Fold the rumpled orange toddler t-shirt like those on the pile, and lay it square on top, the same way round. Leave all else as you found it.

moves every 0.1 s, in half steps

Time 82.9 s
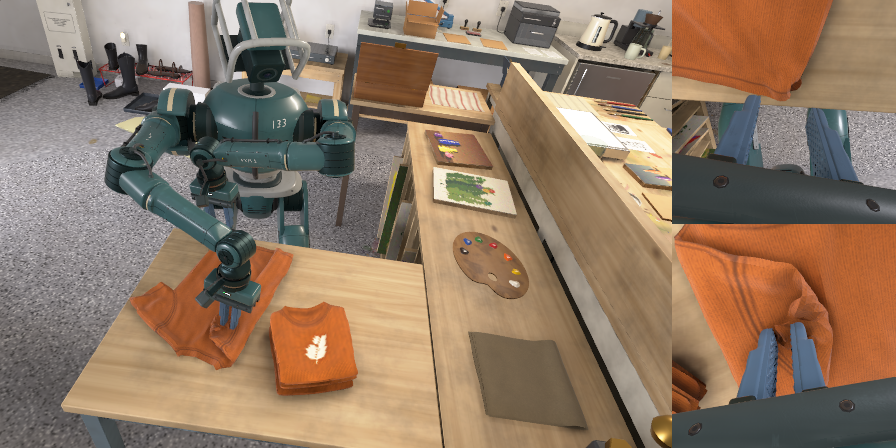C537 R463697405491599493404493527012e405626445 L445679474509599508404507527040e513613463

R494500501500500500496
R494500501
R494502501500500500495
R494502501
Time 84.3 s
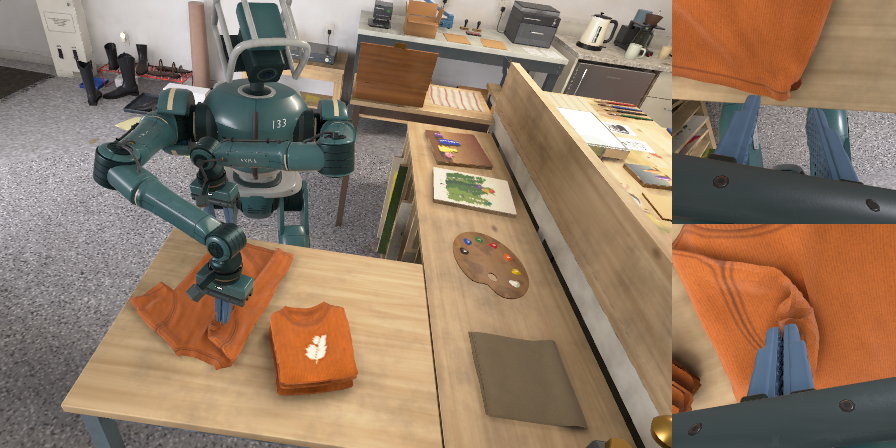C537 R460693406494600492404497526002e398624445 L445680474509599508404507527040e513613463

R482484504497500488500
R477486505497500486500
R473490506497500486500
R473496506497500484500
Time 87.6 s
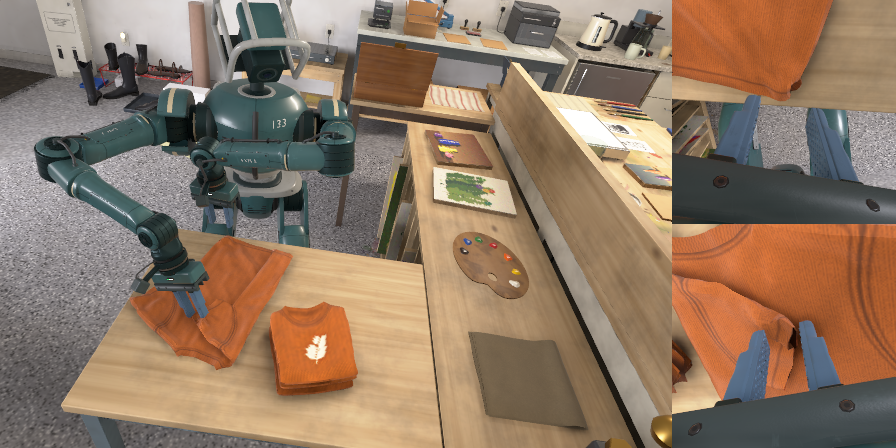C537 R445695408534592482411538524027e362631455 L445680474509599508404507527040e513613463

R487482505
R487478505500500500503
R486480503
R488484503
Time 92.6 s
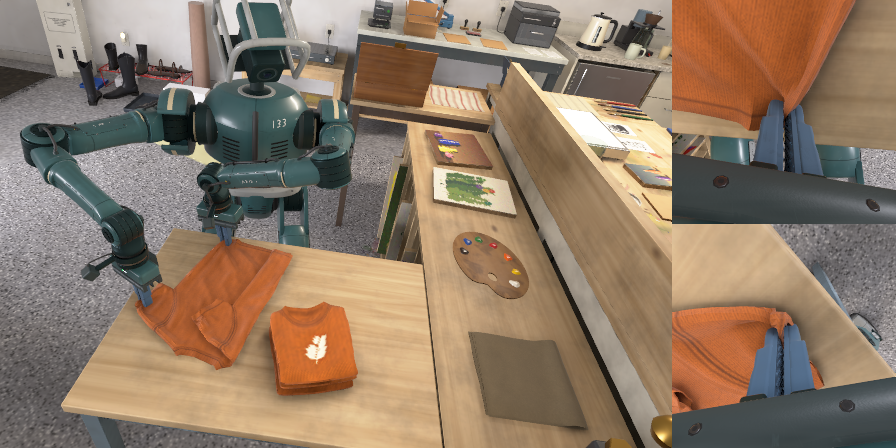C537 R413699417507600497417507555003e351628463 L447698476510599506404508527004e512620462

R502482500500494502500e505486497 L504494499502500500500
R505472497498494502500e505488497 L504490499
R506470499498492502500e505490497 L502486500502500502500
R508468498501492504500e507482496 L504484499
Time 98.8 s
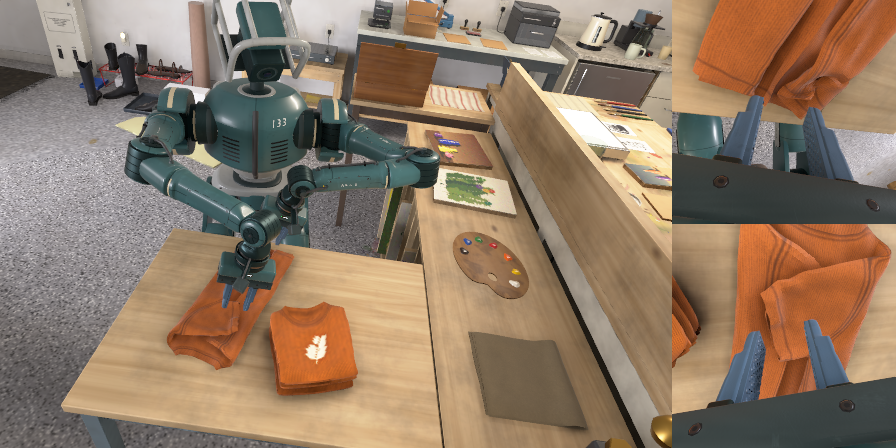C537 R467682406476597493405475484035e415620447 L478684468467594510406468491035e568625482

R493498506502492498503 L505498497500492498500
R484494512501484494500 L511496496501484496503
R479490517498480492500 L515496495503480495500
R480490523498480490500 L515496495503478495500
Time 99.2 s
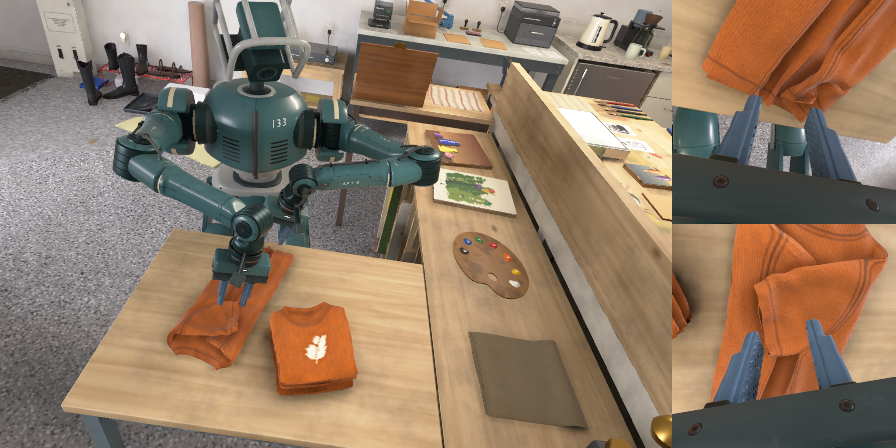C537 R464681408480598490406478475038e408618447 L480684467468594507406470481038e569624483

R482490529500476490500 L517494492503474493500
R480490531499474488503 L517492492503472493500
R479490537499472488500 L519494494503470493500
R481490543499470488500e439488509 L520496496505468493503e506482511
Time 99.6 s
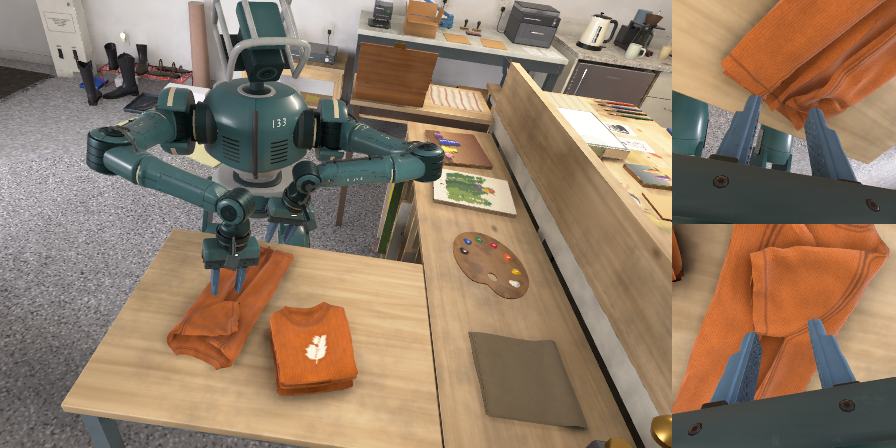C537 R460679415491599487410486458041e395616447 L483682466471596503411474462038e570622485

R484492548499470488500e441490511 L518494496505466493500
R485494552501468487504e441494513 L517494494504466491503
R489496555501468485500e443502512 L516496497504466491500
R492498559499468486500 L514498499504464491500
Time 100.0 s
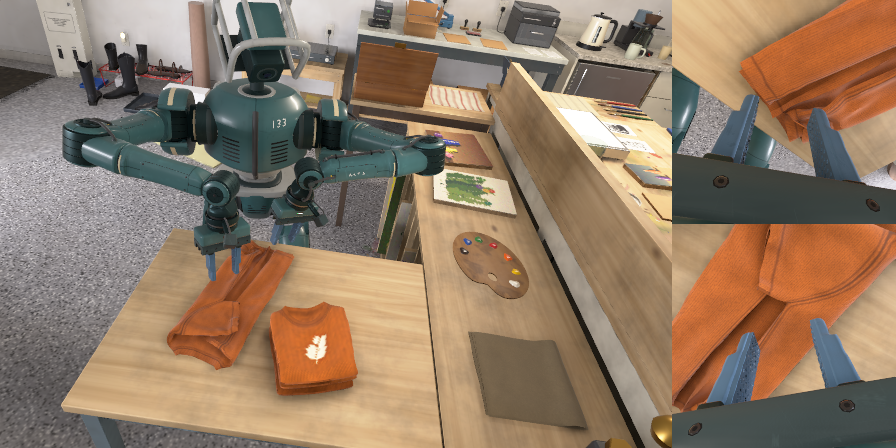C537 R457677426503599486422494438045e382615449 L487681465477597500422481441043e571618487

R493498561499466486500 L510496500505464493500
R495498562499466488503 L506498501505466493500
R497500564498468492500 L505500503505468495500
R502504567495470495500 L503500503503470497500
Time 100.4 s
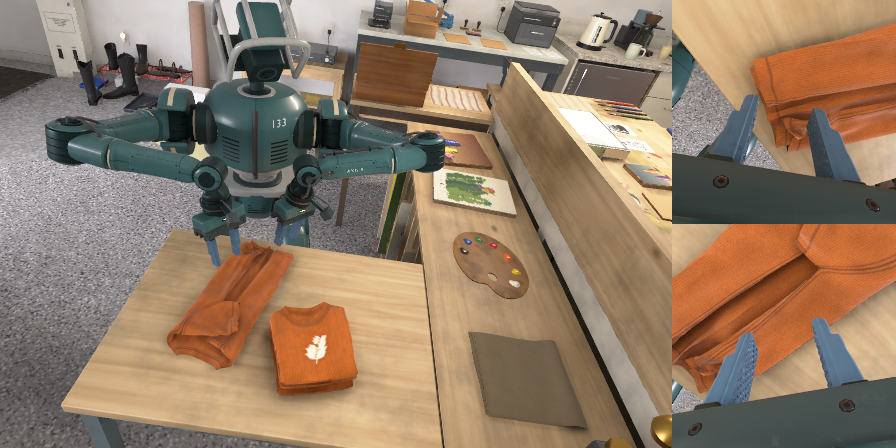C537 R456677439515598487439499421048e373617452 L489681465482598498439487422043e570616487

R505506572493472495500 L503500503502472500500
R508508576493474497503 L503500503502472500503
R511508578493474497500 L501502506504474499500
R514508577493474497500e520492496 L501502506504476499500
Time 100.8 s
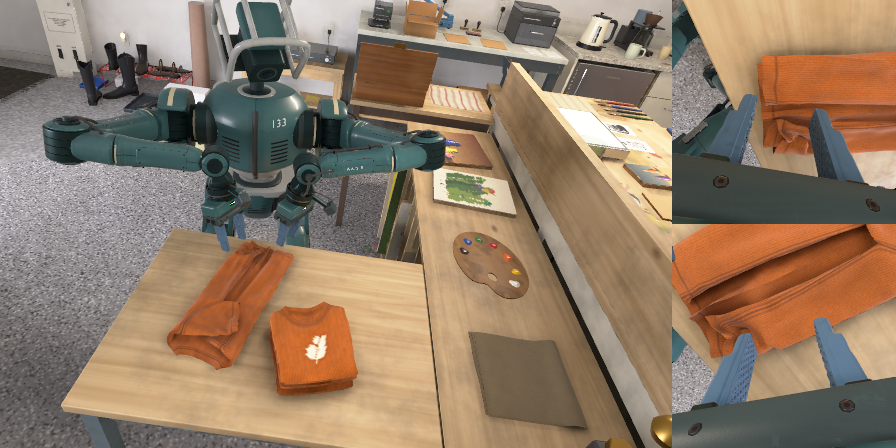C537 R458678455521597485456496411051e373617452 L489681466483598496456489411046e570615487

R516510574493478497500e525490493 L501500504502478500500
R517510570495480497500e531492491 L501500504502480500500
R515510562495482497500 L499500504502482500500
R511508551496484499503 L499500504502486500500
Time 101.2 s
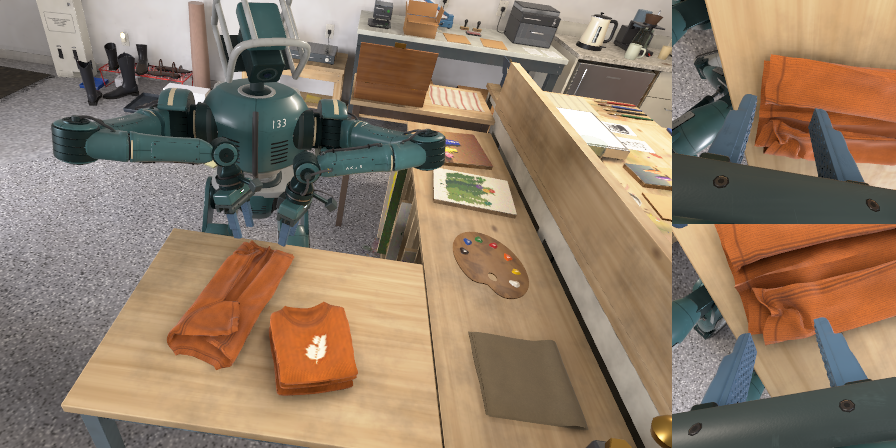C537 R461680470525595484470492405051e379615451 L489681467484599495470490405046e570615487

R507504531 L498500502502492500500
hold
L500500500
hold
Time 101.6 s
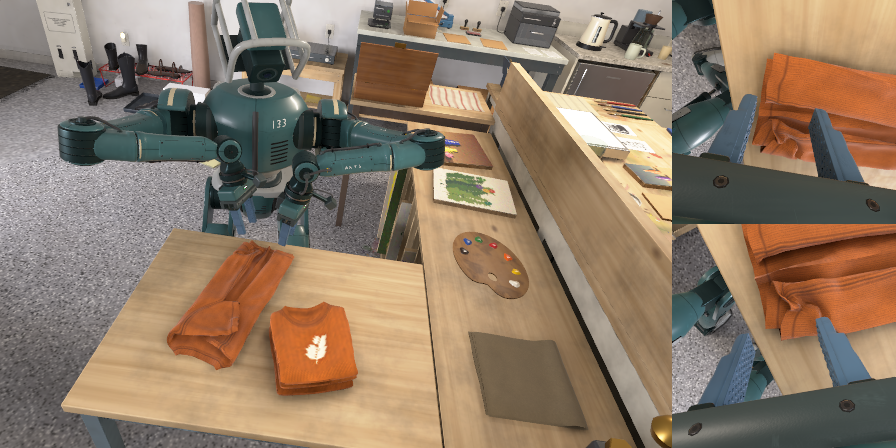C537 R462681474526595484473491404054e381615450 L489681467484599495473491404046e569614487

hold
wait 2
R500508500 L500508500e498498498
R500518500 L502518502498500500497e500500500
R500526500498498500500 L502524502
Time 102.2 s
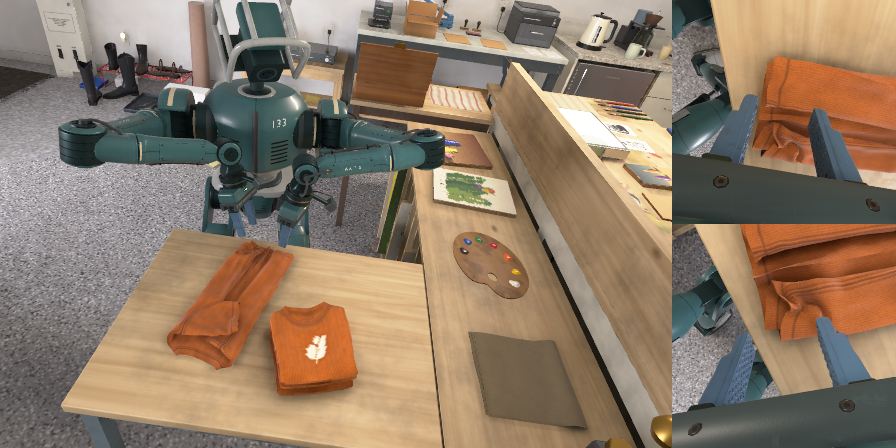C537 R462683473526595484473491404054e382616449 L489683467484599495473491404043e569614487

R500528500496498501500 L502528502
R500530500496500501500 L502530500498498500500
R500532500 L502534502
R500534500498500500500 L502534502
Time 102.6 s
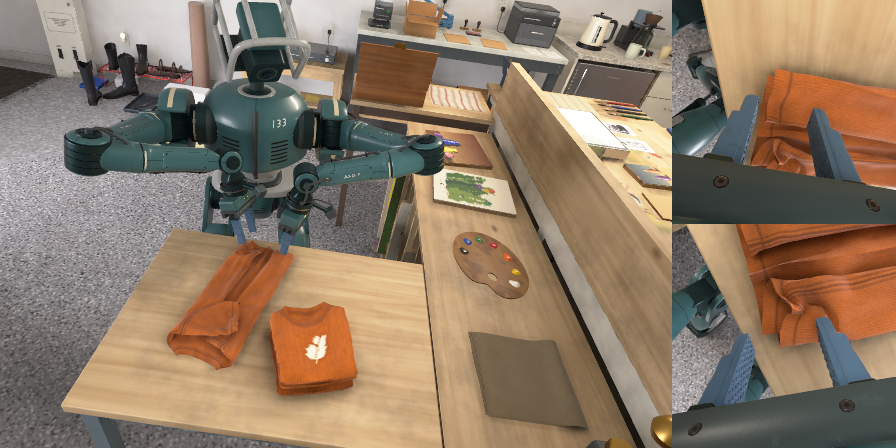C537 R462690474525595482474489404054e384620448 L490690468484599494474490404043e570617486

R500534498 L500534500
R500532500 L500532500
R500530500 L500530500
R500526500 L500526500
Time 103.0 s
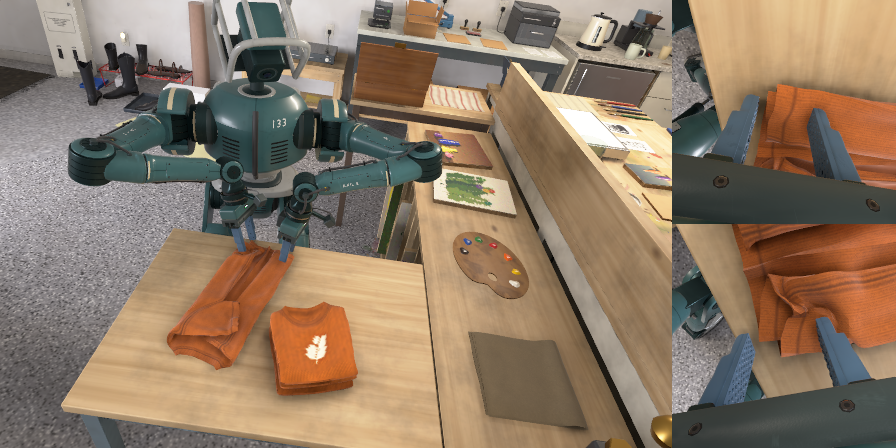C537 R462696473525595482474488404054e385624447 L490697468484599494474490404043e569621484

R500520500 L500520500
R500512500 L500512500
hold
hold
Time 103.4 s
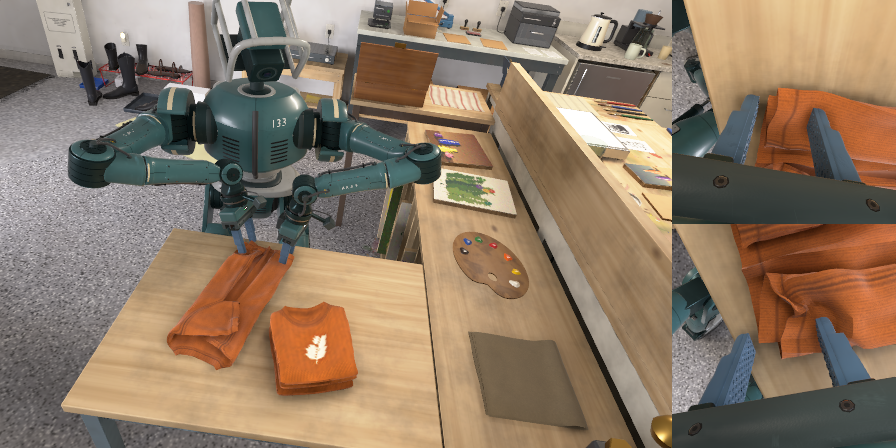C537 R462697473526595482474489404053e385626447 L490698468484599494474490404043e569622484

R500508498498500500494 L500508498498500500494
R499508494498500500487 L499508494498500500489
R498508492 L498506492
R494506483497502503489 L497506484498500502490
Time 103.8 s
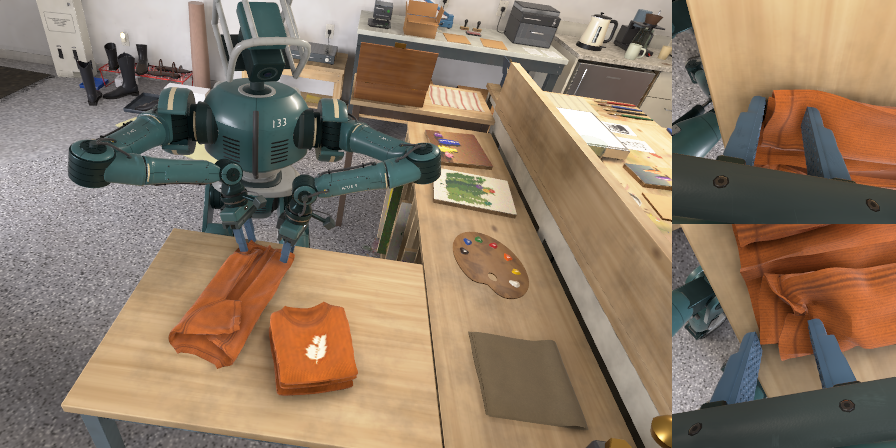C537 R462698474527595483475490404037e384626447 L490698468485599494474490404027e569623484

R494506481 L497504486
R496504482497502503492e498494500 L497504488498500500495
R496504482e498492500 L496504493498500500500
R497502484498500500493e497492503 L497502495498500500495
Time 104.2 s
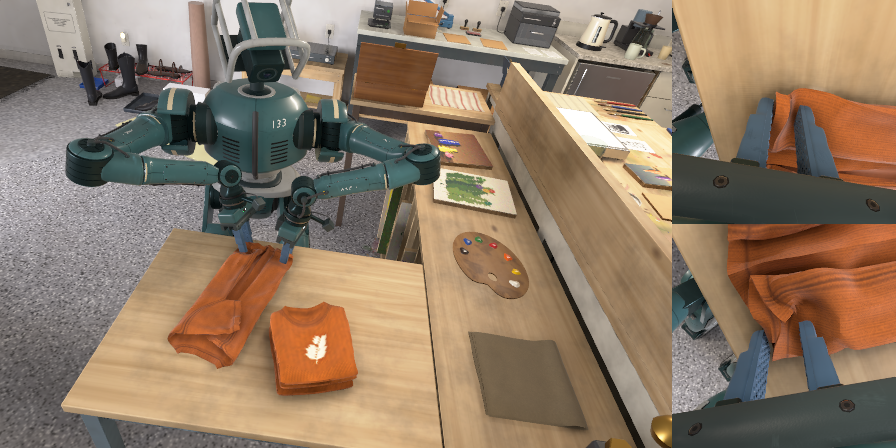C537 R461698472525595482474489404022e384625447 L489698466484599493474489404016e568623483

R497502484e495496503 L498504492
R497502488498500500492e494500501 L499504494500500500495
R498500490 L499502494
R498500492498500500496 L499502496502500500497
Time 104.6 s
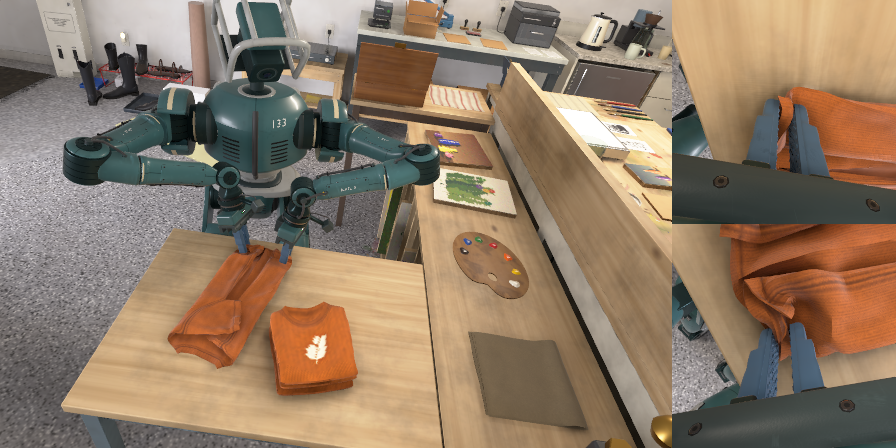C537 R461698470525595482474488404008e382625448 L489698464484599493474489404007e568623483

R498500492 L499502494
R498500492500500500495
R498500492 L499502494
R498500492 L499502494
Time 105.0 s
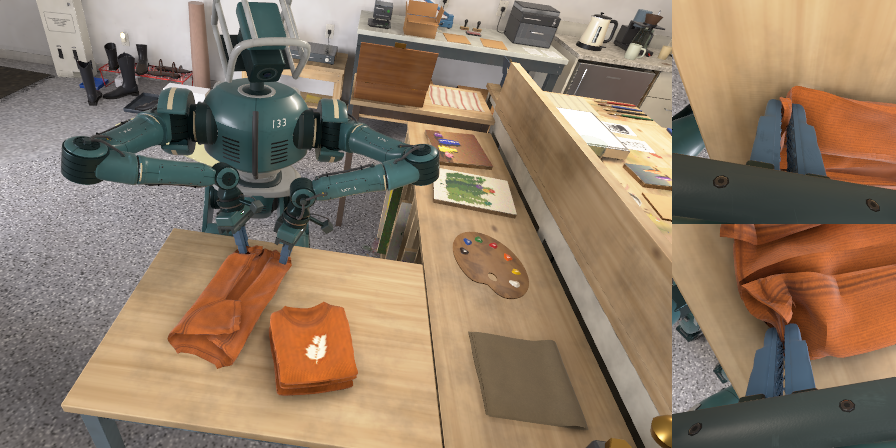C537 R461698468526595481474488404004e381625448 L489698463485599493474489404007e567623482

hold
hold
hold
R500490502 L500490500
R500478502 L500478500
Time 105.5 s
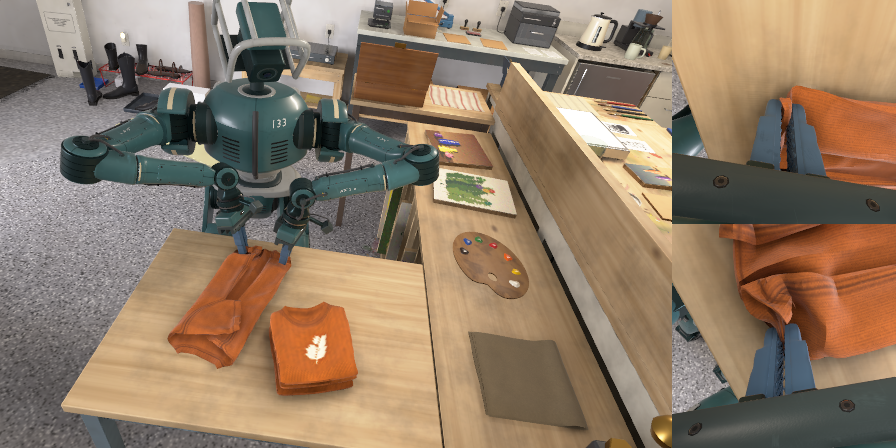C537 R460697468525595481474488404004e381624448 L489697463485599493474489404007e567622482

R500468502 L500468502500500502500e504478509
R500464502502500500500 L500462502
R500458502 L500458502
R500456502 L500454502500502500500
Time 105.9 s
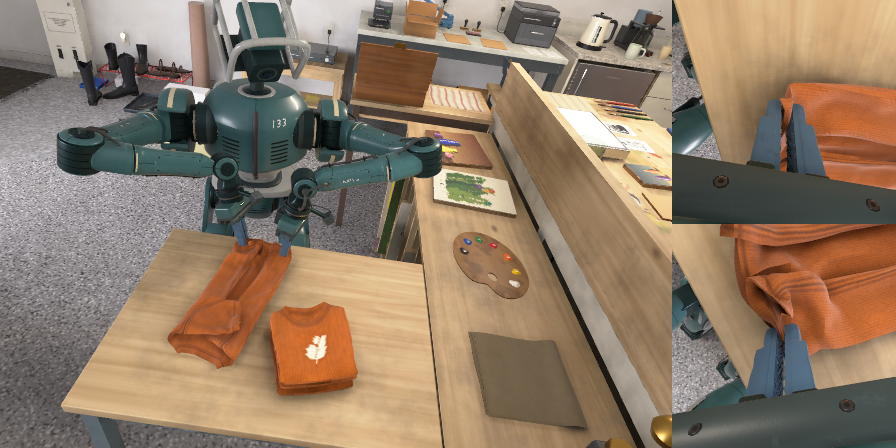C537 R461689468526595482474489404004e379620449 L489689463484598493474489404007e568618484

R500452502502502500500 L500452502
R498450500e490466512 L500450502
R498450500502500500500e491464514 L500448500502500500500
R500450502 L500448500
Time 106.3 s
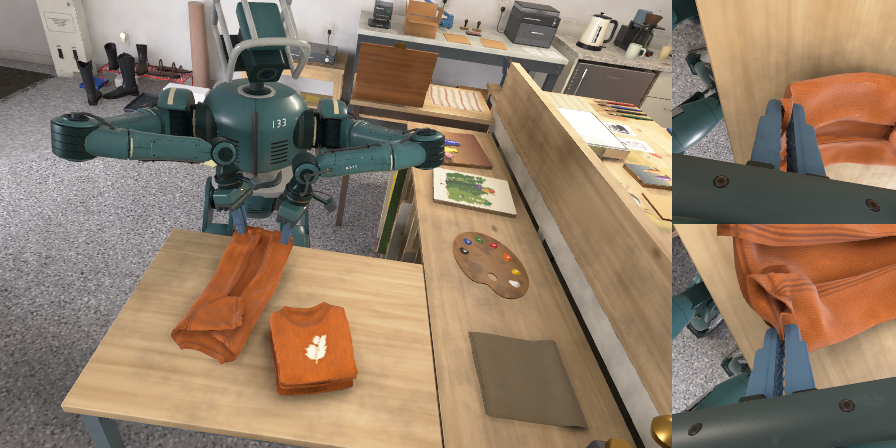C537 R460679468526595483473490404004e377613452 L489679464484598494473490404007e569613487

R500448500502500500500 L500448498502500500500
R500448500 L500448498502500500500
R500450500504500499500 L500450498504500499500e498474509
R500454502 L500454498
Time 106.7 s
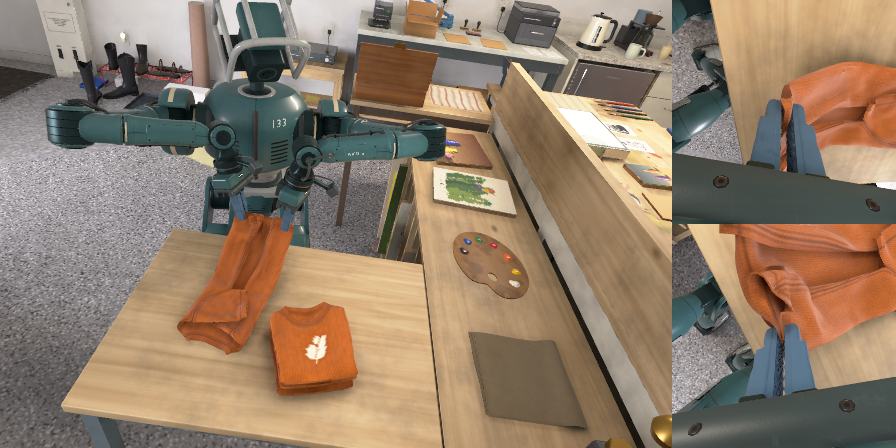C537 R460668469526595484473491404004e375608454 L489668463484599496473491404007e569608488

R500458500 L500458498502500500500
R500462500 L500462498
R500466500502500500500 L499466496502500500500
R500472500 L498472498
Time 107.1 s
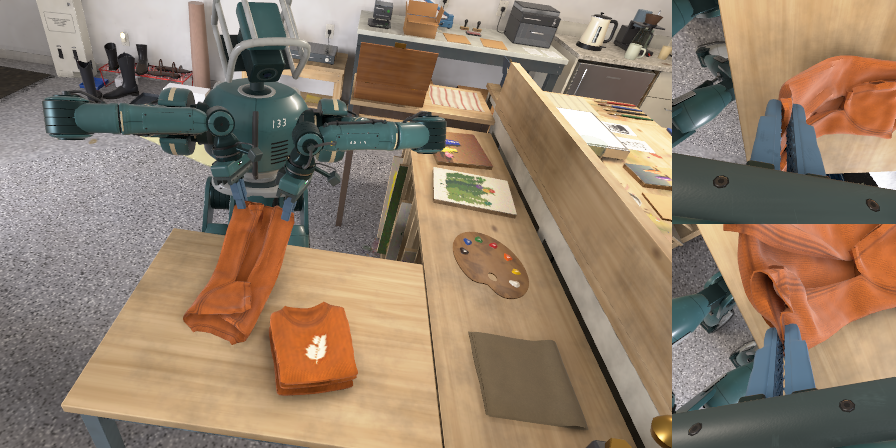C537 R460659469526595485473492404004e374605456 L489659463484599497473493404007e568605489

R500484500502500500500 L498484498
L500494500
hold
R500500500
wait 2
R502500500
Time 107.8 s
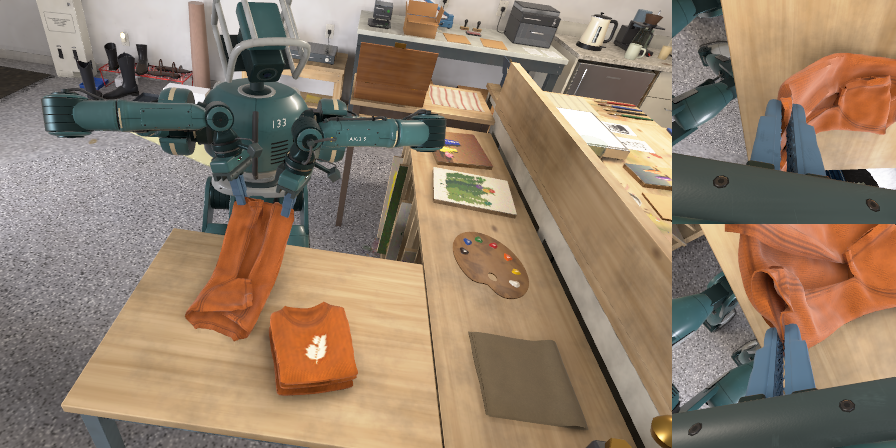C537 R460657469527595486473493404004e373604456 L489657463484599497473493404007e567604489

hold
hold
hold
R496498489 L497500488
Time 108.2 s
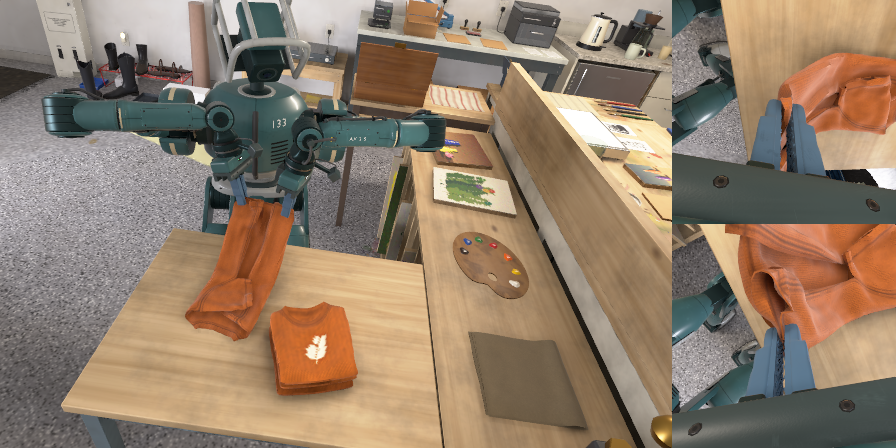C537 R461657468527595486473493404004e374604456 L489657462484599497473493404007e567604489

R493498477502500500500 L493500475502500500500
R491500467504500499500 L489500468504500499500
R490502465 L488502464e477496480
R490500461502500500500 L488502462502500500500
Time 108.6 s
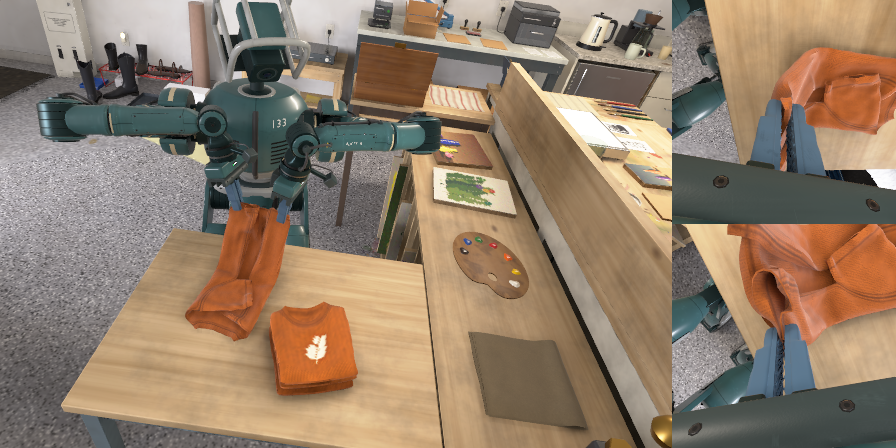C537 R459657462527595487473495404004e370607456 L487657455485599499473495404007e564604486

R487500460504500499500 L487500458502500498500
R487502458 L486500456503500497500
R488502455504500499500 L486500454504500499500
R488502455504500499500e485510505 L486502452504500499500
